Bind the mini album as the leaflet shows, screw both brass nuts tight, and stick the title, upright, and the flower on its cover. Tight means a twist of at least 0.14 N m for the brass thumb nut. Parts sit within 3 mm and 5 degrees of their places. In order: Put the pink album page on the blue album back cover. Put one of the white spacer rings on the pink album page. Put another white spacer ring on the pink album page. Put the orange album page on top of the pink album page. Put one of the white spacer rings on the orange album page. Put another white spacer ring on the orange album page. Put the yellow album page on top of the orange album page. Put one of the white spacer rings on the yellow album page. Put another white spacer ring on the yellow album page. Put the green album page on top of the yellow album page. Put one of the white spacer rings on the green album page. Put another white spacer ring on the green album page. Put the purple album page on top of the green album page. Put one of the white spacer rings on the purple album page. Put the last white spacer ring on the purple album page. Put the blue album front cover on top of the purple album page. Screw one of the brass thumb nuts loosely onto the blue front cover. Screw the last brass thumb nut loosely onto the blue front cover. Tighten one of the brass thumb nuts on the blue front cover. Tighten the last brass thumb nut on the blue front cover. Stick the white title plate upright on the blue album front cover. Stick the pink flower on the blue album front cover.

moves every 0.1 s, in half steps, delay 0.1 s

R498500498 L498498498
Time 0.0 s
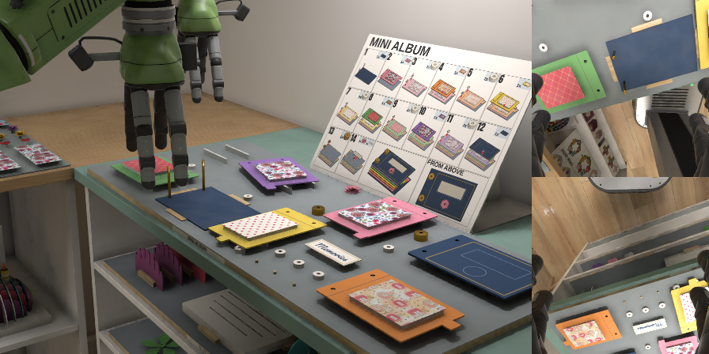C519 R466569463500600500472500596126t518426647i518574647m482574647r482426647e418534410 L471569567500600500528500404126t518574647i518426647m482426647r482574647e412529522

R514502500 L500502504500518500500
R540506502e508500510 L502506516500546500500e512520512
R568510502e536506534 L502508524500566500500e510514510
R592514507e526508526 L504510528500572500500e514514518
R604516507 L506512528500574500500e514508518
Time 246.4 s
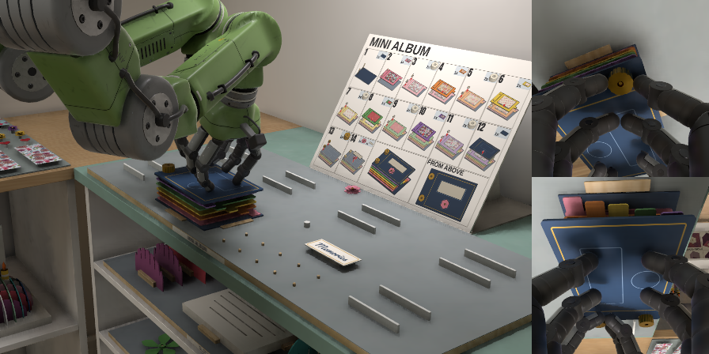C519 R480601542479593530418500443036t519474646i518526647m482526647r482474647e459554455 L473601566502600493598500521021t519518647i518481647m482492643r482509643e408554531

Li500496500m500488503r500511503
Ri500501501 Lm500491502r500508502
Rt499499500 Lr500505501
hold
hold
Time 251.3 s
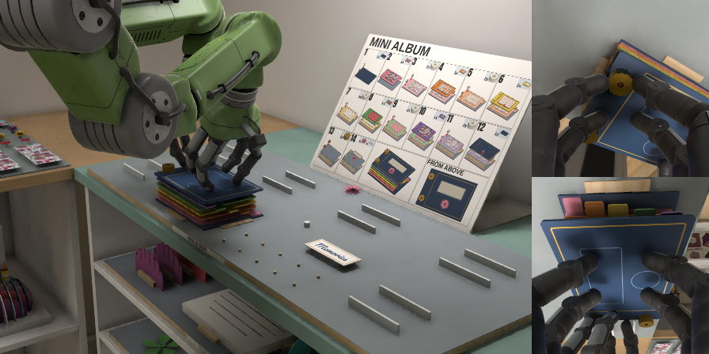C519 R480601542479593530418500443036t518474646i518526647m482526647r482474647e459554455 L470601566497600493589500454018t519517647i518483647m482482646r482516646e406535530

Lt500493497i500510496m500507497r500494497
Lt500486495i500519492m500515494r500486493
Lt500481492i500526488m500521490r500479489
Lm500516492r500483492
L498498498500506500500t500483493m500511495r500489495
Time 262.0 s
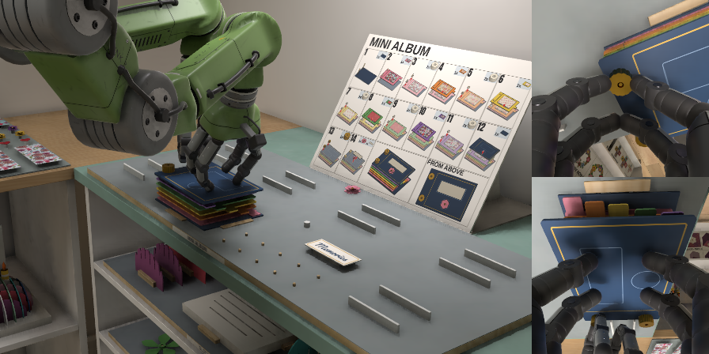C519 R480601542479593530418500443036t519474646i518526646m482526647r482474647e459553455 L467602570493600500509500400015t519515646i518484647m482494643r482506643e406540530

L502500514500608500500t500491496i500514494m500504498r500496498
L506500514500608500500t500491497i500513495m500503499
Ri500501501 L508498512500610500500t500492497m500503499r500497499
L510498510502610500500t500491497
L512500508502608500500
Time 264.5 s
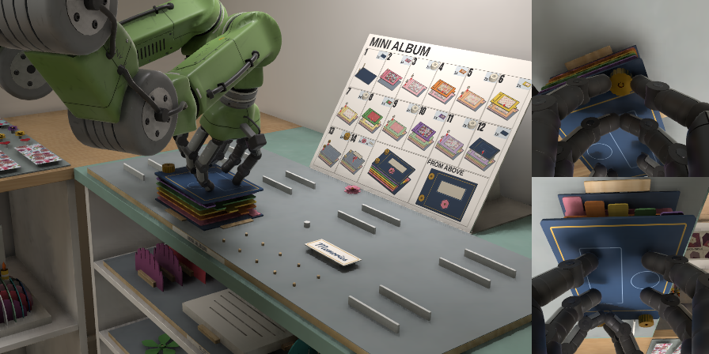C519 R480601543479593530418500443036t519474646i518526646m482526647r482474647e459553455 L473602566501600493598500520015t519516647i518484646m482494643r482506643e407553531

Ri500501501 Lt500494498i500509497m500501499r500499499
Lt500498500i500503499m500501500r500499500
Rt500499500 Lt500501500i500499500m500500499r500500499
Lt500501500m500499500r500501500
Lt500502500i500498500m500498500r500502500
Lt500502499m500497500r500503500
Lt500505500i500495500m500492501r500508501
Lt500505500i500494500m500489502r500512502
Li500496500m500489503r500512503
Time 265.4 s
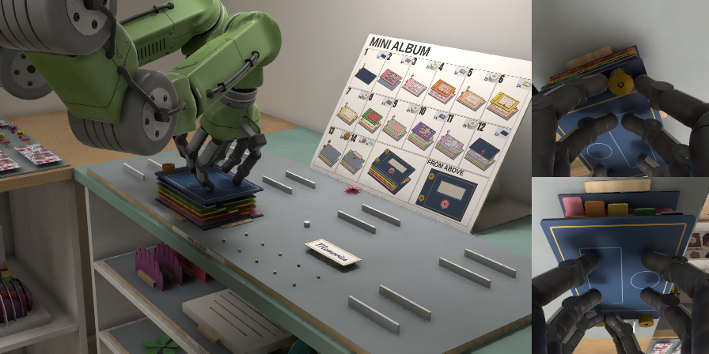C519 R480601543479593530418500443036t519474647i518526646m482526647r482474647e459553455 L473602566501600493598500521023t519519646i518481647m482490643r482510644e408553531

Lm500491502
Ri500502501 Lr500505502
Lm500497501
Rt499499500 Lr500502500
hold
hold
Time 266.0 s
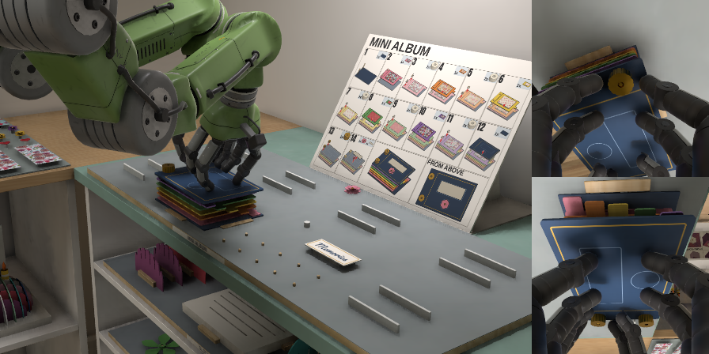C519 R480601543479593530418500443036t518474647i518526646m482526647r482474647e459553455 L473602566501600493598500521030t519523647i518477647m482477647r482523647e408553531

Rt500501500 L504500500500456500500
Rt501501500 L510498502500412500500
L512498506500392500500
L512498508500390500500
L508500512500390500500
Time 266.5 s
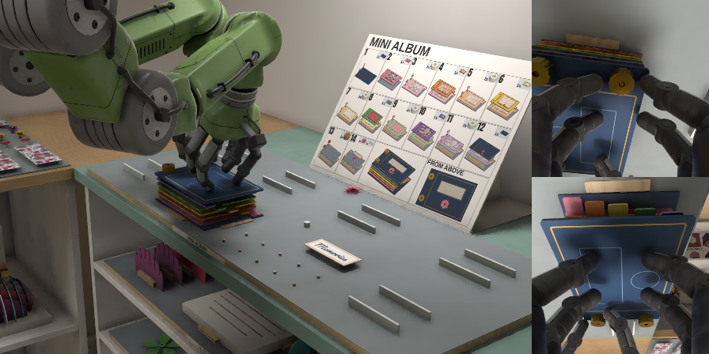C519 R480601543479593530418500443036t519474647i518526646m482526647r482474647e459553455 L475602567505600495568501573030t519523647i518477647m482477647r482524646e407552531

L506500514500392500500
L502500514502392500500
L500498514502392500500
Ri500502501 L496498514500390500500
L492498514500390500500
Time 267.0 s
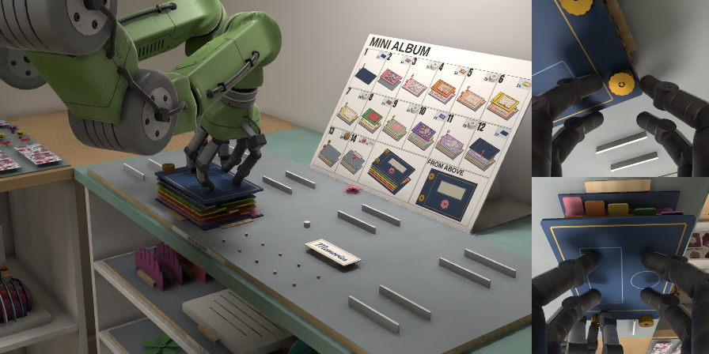C519 R480601543479593530418500443036t519474647i518526647m482526647r482474647e459553455 L476602571507600501475500597030t519523647i518477647m482477647r482524646e407549530

L490500512500392500500
L488500510502392500500e498494498
L486498508502390500500e498498498
L484498504500390500500
L484498502500392500500
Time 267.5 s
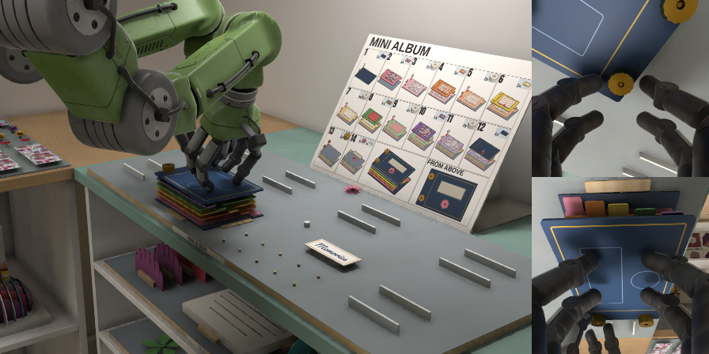C519 R480601543479593530418500443036t519474647i518526647m482526647r482474647e459553455 L473602574502600507405500531030t519523647i518477647m482477647r482524646e406547530

L484500498500392500500
L484500494500390500500
Ri500503501 L484500492500390500500
L486498490500390500500
L488498488500390500500
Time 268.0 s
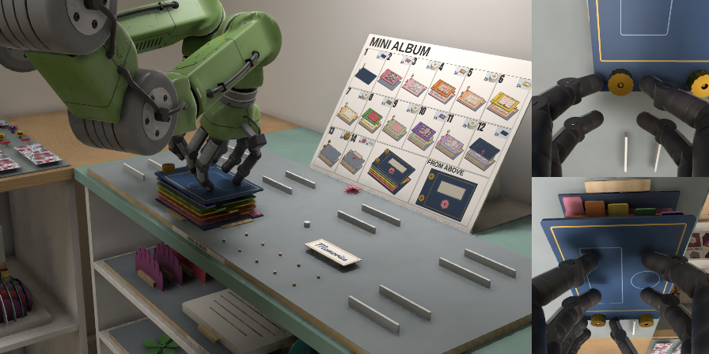C519 R480601543479593530418500443036t519474647i518526647m482526647r482474647e459553455 L469602574495600505422500437030t519523647i518477647m482477647r482524646e406543530

L490498486500392500500
L494500484500392500500
L498500482500390500500
L500500482500390500500e500488500
L502498484500392500500
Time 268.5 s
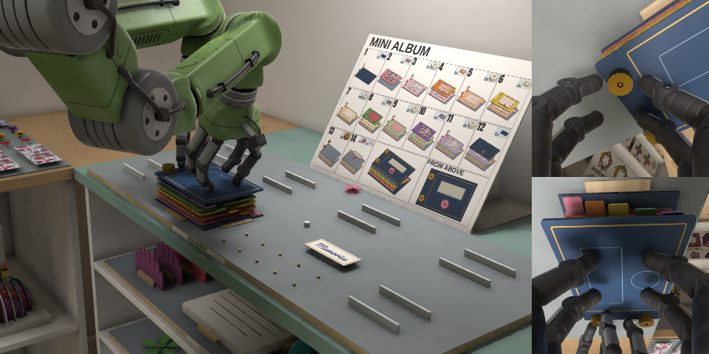C519 R480601543479593530418500443036t519474647i518526647m482526647r482474647e459553455 L467602570493600499511500401030t519523647i518477647m482477647r482524646e406537530

L506498486500392500500
L510500486500390500500e502494500
L510500488500398500500e500500500
L506498494500436500500e500500500
L502498498500474500500
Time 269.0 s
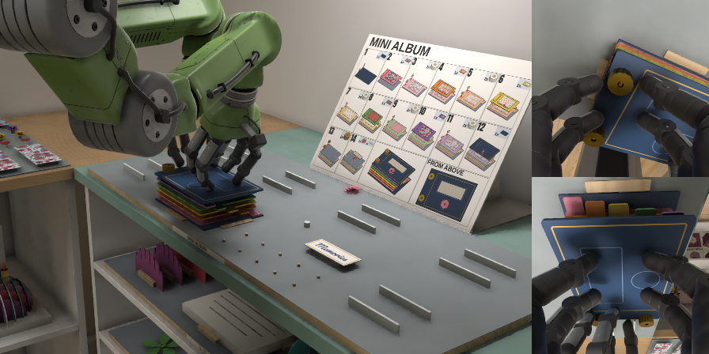C519 R480601543479593530418500443036t519474647i518526647m482526647r482474647e459553455 L470602566496600494587500450030t519523647i518477647m482477647r482524646e406535530

Ri500502501
hold
Lt500497500i500504500m500503500r500497500
Lt500494500i500506500m500505500r500495500
Lm500505500
Lt500494500i500506500m500505500r500495500
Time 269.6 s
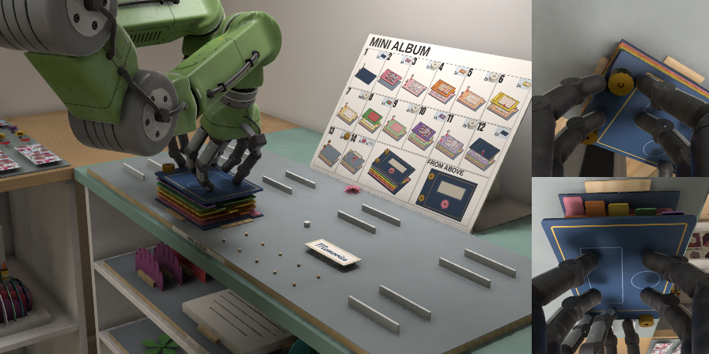C519 R480601543479593530418500443036t519474647i518526647m482526647r482474647e459553455 L470602566497600493589500455023t519519647i518481647m482480647r482521647e406535530

Lt500496500m500505500r500495500
Lt500499500i500501500r500495500
Lt500493497i500510496m500508497r500492497
Lt500487494i500519491m500516492r500485493
Lt500485493i500521490m500517491r500484492
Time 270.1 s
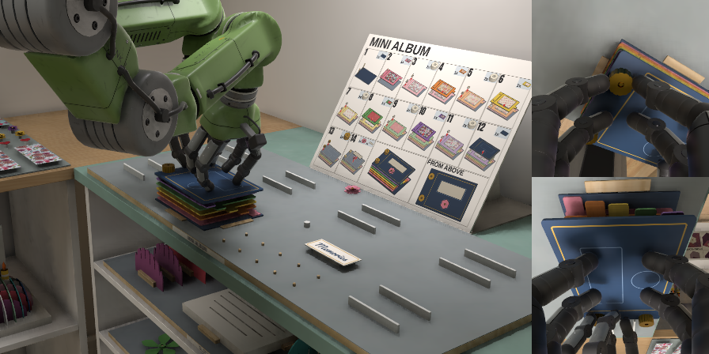C519 R480601543479593530418500443036t519474647i518526647m482526647r482474647e459553455 L470602566497600493589500455017t519516647i518484647m482488645r482512645e406535530

Lt500487494i500520491m500511494r500490495
Lt500485495i500521492m500509497r500492497
Ri500501501 Lt500485494i500522490m500510496r500490496
Lt500484494i500523490
L498498500502508500500t500486494i500520492m500508497r500492497
L494498502500544500500t500488495i500518493m500505498r500495498
L490498506500584500500t500489496i500516494m500503499r500497499
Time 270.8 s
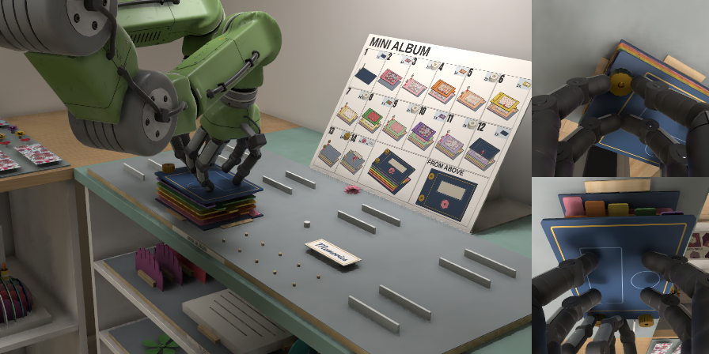C519 R480601543479593530418500443036t519474647i518526647m482526647r482474647e459553455 L470602566496600494586500449015t519515647i518484647m482495643r482506643e406535530

L488498510500604500500t499490496i500514494m500502499r500498499
L490498512500608500500t499491497i500513496m500501500r500499500
Ri500502501e500500498 L494498514500610500500t499492497i500512496m500501500r500499500e500524500
L496498514500610500500m500499500r500501500
L500498514500610500500t500493497i500511496m500499500
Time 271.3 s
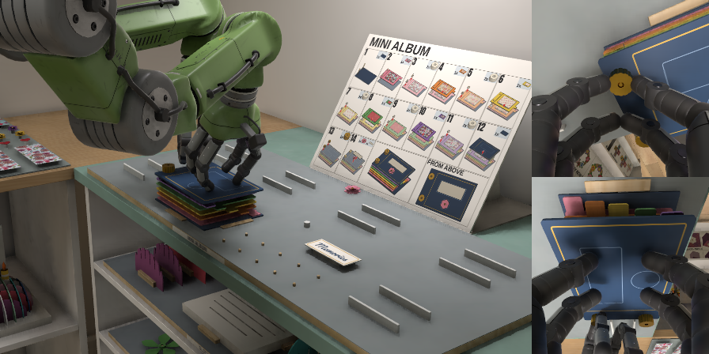C519 R480601543479593530418500443036t519474647i518526647m482526647r482474647e459553455 L467602570493600499509500400016t518516647i518484647m482494643r482508644e406539530

L502498514500608500500i500510496m500498500r500501500
L506498514500608500500t500494498i500509497r500501501
L508498512500610500500t500492497i500511496m500501500r500499500
L512498510500610498500t500491497i500513495m500503499r500497499
L514498506500610498500
